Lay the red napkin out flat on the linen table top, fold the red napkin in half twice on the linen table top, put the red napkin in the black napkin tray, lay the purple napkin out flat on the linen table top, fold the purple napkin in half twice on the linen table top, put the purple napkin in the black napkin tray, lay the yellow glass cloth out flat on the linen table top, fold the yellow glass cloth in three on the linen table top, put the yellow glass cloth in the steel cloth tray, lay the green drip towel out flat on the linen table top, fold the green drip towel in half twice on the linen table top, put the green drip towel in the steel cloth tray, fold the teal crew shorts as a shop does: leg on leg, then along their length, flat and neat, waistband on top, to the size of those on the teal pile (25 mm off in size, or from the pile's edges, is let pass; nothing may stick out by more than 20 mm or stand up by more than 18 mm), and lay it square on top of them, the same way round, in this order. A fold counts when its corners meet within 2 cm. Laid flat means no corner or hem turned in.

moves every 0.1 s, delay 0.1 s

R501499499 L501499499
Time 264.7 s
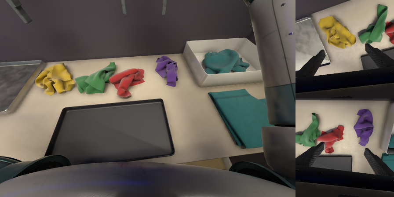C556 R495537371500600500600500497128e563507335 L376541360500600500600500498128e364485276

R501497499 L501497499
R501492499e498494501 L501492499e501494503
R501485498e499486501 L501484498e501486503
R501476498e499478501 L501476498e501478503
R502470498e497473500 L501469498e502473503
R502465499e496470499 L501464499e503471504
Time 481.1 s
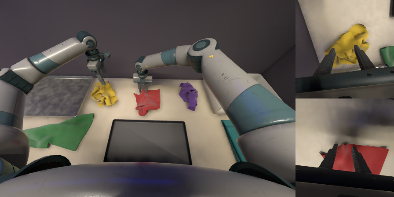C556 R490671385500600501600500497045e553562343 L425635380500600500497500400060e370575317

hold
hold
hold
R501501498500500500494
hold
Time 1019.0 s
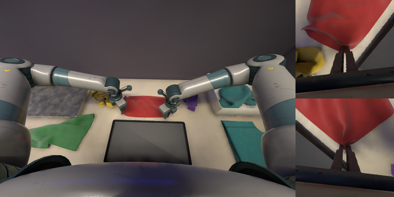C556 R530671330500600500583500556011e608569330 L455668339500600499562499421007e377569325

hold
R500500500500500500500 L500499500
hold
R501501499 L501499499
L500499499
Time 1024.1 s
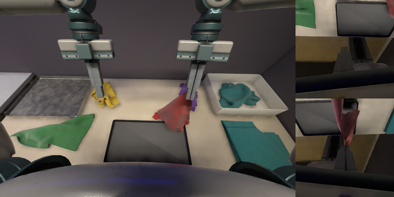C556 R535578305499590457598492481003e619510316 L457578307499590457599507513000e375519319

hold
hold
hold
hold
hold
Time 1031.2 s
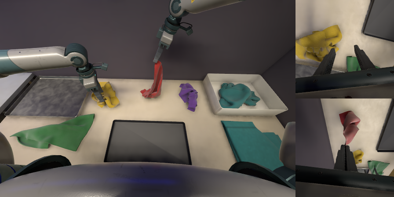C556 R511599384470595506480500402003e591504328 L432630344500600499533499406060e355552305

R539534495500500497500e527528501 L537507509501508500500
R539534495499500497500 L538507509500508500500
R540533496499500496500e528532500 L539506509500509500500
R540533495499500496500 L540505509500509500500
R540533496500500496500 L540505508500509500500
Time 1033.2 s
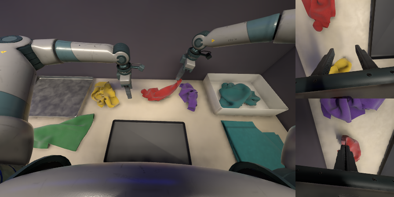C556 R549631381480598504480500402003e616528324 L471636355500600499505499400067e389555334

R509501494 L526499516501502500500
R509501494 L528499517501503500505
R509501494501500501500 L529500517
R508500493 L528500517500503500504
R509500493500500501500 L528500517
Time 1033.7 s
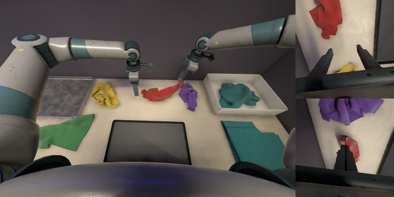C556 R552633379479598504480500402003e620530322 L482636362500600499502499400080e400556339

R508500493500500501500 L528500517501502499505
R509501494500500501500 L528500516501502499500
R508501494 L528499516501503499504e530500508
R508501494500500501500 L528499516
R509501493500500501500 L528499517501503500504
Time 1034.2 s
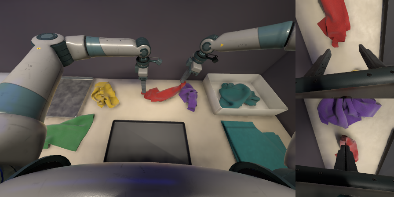C556 R556633377477597505480500402003e625531319 L494636369500600499498499400089e412557343

R509501493 L528500517
R509501493500500501500 L528500518501502500505
R508500494 L527500517500502500500
R508500494501500501500 L526500517500502500500
R507500494 L523500514501502499500
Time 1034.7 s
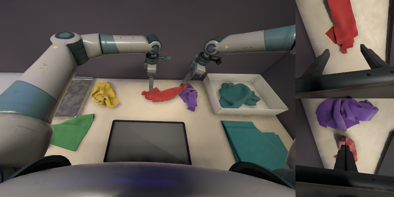C556 R560634375476597505480500402003e629532315 L505637377500600499495499400098e426557345

R505500495 L518500511501502499500
L510500506
L504500503501501500505
hold
L499499500500500500497
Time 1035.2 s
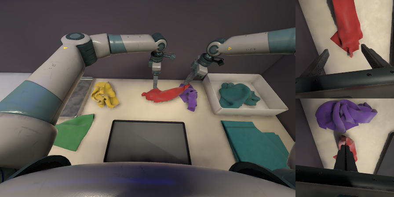C556 R561634374475597505480500402003e631533313 L511637381500600500493500400103e434558346

hold
hold
hold
L499499498
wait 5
L498499499
hold
hold
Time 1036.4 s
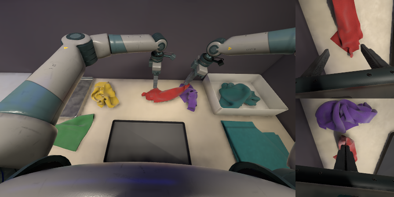C556 R561634374475597505480500402003e631533313 L511637381500600499493499400100e434558346

L498499499
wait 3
L497506493500503500493
L495514486499508500480
L492525478498514501500e495513499
R498498499 L491531472497519501486
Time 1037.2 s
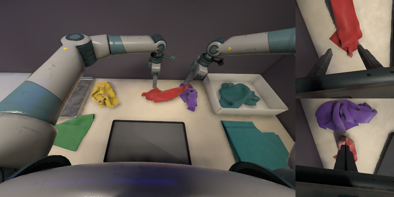C556 R561634374475597505480500402003e631533313 L510639379500600499490499400080e433560346

L490535470496522501500
R499498499 L490536472495523501486
L491534476495523501500
L493531480496523502493
L495527486496520501500
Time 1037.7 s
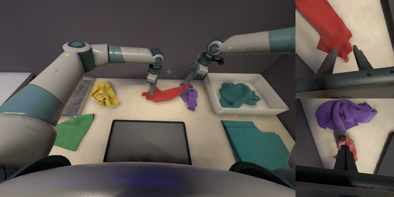C556 R561633374475597505480500402003e631532313 L507652369497600494461493408052e430566345

L497523491497516501500
L497520496498510501500
L498518498e507509498
L498517499500502500500
L499516499
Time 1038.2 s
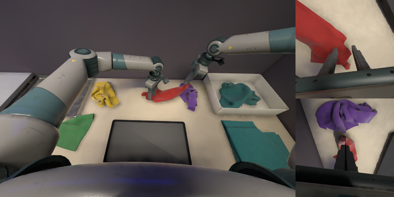C556 R561633374475597505480500402003e631532313 L506662365494599491443489419045e432572344

L499514499
L500511499
hold
L499503499
hold
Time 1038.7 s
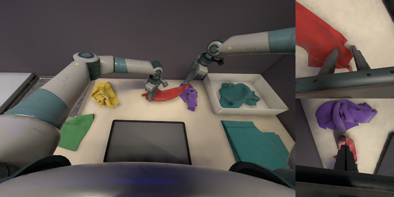C556 R561634374475597505480500402003e631532313 L506669365494599491443489419045e434576343

hold
hold
hold
L499498500495500504500
L499496500489500508503
L500495500484500512500
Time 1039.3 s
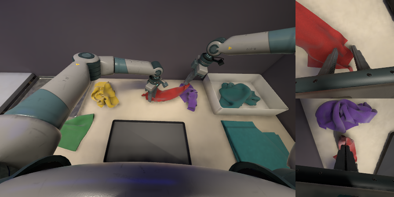C556 R561634374475597505480500402003e631532313 L506669365493599490443488419045e434576343

L501494499483500512500
L501495499487500509496
hold
hold
R498498498500500500500
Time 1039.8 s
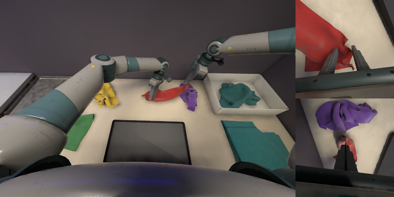C556 R561634374475597505480500402003e630532313 L506668366480593470446464424044e450578342

hold
R499499499
hold
hold
hold
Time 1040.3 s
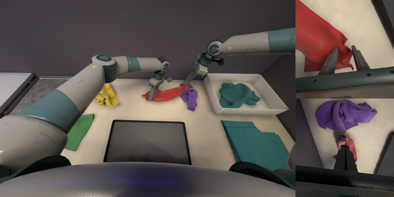C556 R561634374475597505480500402003e631532313 L506667366479593470446464424044e451578342

L499499499500500500494
L499499500500500500488
L500500500
L501500501501500500492
L502501502
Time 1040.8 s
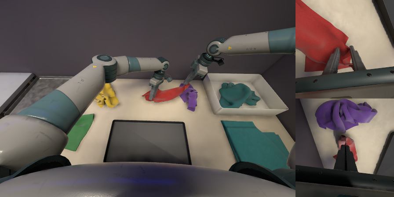C556 R561634374475597505480500402003e631532313 L506668366479593470446464424024e451578342

L502500502500500500495
L501501502
L501501502500500499493
L501501502
L502500502501500500497
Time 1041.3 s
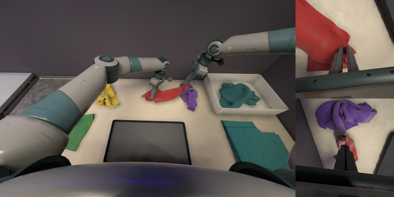C556 R561634374475597505480500402003e631532313 L507668367479593470446464424012e453578342

L502500502500500500500
L502501502500500500492
L501501503
L502501503
hold
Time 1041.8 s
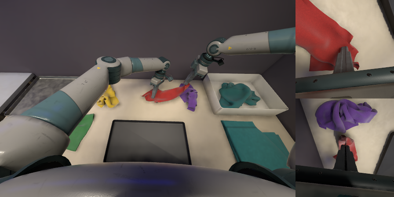C556 R561634374475597505480500402003e631532313 L508669369479593470446464424000e456579341

hold
hold
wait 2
L498494499
L497490498
L496483498
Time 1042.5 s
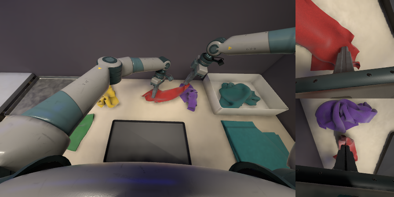C556 R561634374475597505480500402003e631532313 L508669369479593470446464424000e457579341

L495479497e493486504
L494476497
L494475497
L494478497
L496482497
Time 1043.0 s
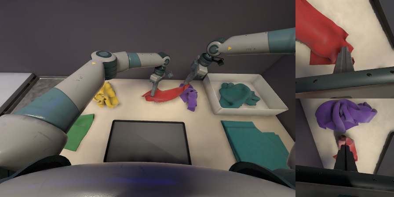C556 R561634374475597505480500402003e631533313 L507661369480593471446464424000e452574343

L497488498
hold
hold
hold
hold
L498502497503500498514
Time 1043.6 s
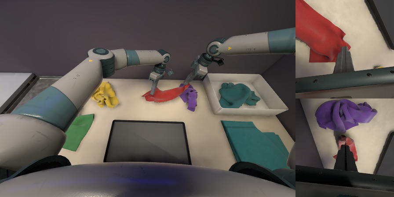C556 R561634374475597505480500402003e631533313 L506657368480593470446464424000e450571344

L498504494506500496533
L497508492510500493500
L497510490513500491518
L498512492513500490500
L499513494511500491500
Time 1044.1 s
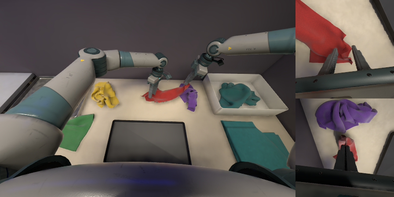C556 R561634374475597505480500402003e631533313 L506660366486597482444477420045e441571344

L500513497e486505499
L500514498503500497500
L500514499
L499514498
L500512498
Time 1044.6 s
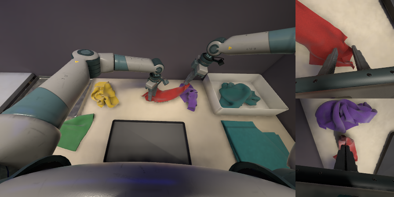C556 R561634374475597505480500402003e631532313 L506666365493599489443487419045e434573344

L499509499
hold
L499502499
hold
hold
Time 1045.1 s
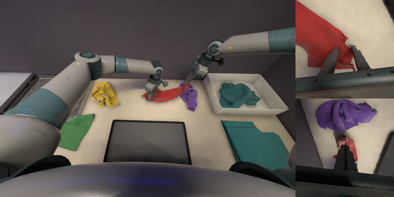C556 R561634374475597505480500402003e631532313 L506669365493599489443487419045e435575344

hold
L499497499
L499496499
hold
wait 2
L500498500500500500493
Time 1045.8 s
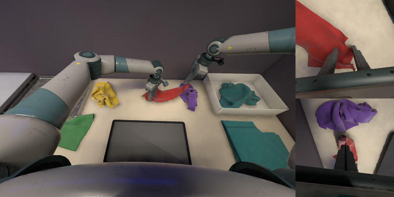C556 R561634374475597505480500402003e631532313 L506668365493599489443487419045e435575344

L500498500500500500487
L501499501
L501500502500500500494
L502500502
L502500503500500500492
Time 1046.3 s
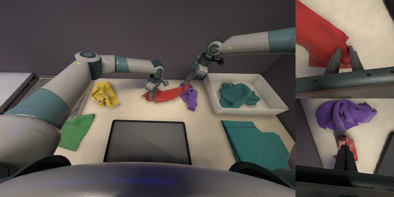C556 R561634374475597505480500402003e631532313 L506668366493599489443487419026e435575344

L502500502500500500494
L502500503501500500494
L501500503501500500494
L501499503500500500495
L501499503
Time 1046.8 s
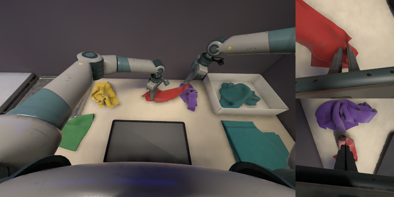C556 R561634374475597505480500402003e631532313 L508669368492599490443487419014e437575344

L502499502500500499495
L502500503
L502500503
hold
hold
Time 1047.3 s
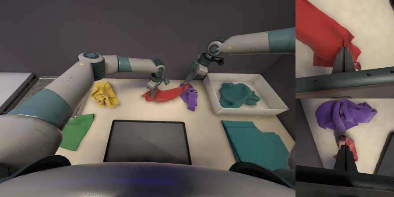C556 R561634374475597505480500402003e631532313 L509669369493599489443487419002e438576344

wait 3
L498495499
L498490498
L496483498
L495478497
L494475497
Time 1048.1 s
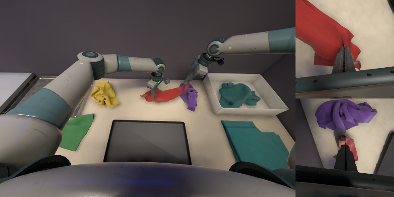C556 R561634374475597505480500402003e631532313 L508666369493599490443488419002e438574344

L494474497
L495478497e496486502
L496483498
L496489499
hold
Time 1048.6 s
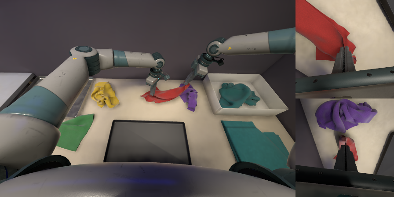C556 R561634374475597505480500402003e631533313 L507658369493599490443488419002e434569345

hold
hold
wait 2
R497493497500496501500 L495491498
R495487496500492501500 L490483497
R492478493500486501500 L483471497500500499500
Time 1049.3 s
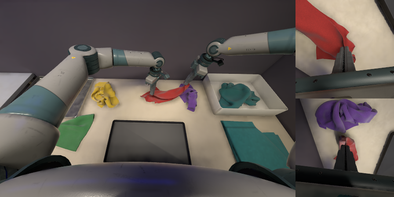C556 R561634374475597505481500402003e631533313 L506657368493599489443487419002e433568345

R490472491500482501500 L477462495500500498500
R488468488500479502500 L474456494500500497500
R487467488500477502500 L473454492500500497500
R487466486499477502500 L473454491500501497500
R487467485499477502500 L473454491
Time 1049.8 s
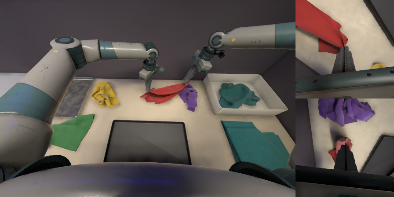C556 R558624370472596498505500400003e632531312 L498642367496599490442490419002e421560344

R486467484499477502500 L473455491500500498500
R486467483500477502500e495497503 L473455489500500498500e469475492
R486466482499477502500e491491504 L474454488499500498500
R485465482498477502500 L474453486497500499500
R485463481498477502500 L473452485495499500500
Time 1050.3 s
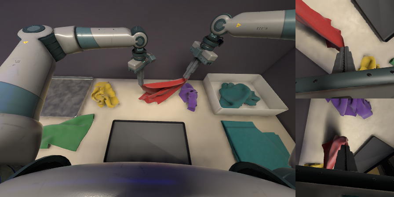C556 R553610364471595488537500407003e630527312 L487623363500600491442493419002e407549341

R484462480497477502500 L473451483494499501500
R484463479497478502500 L473451482494499501500e480475490
R483463477497478503500 L474452480494499501500
R483465475497478503500 L474453478493499501500
R483466473498477503500e485488507 L476455476493499501500
